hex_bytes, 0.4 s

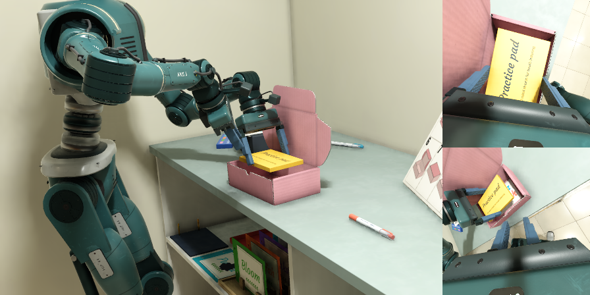R 9 356 1439, 37 83 41, 9 41 -91, 30. L 90 447 1594, 21 91 -35, -87 1 -50, 104. Base. Camera 1338, -2 25 97, 100 8 0

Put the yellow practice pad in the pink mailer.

800800800800800800BA87B37E988A8008008001EC800800800
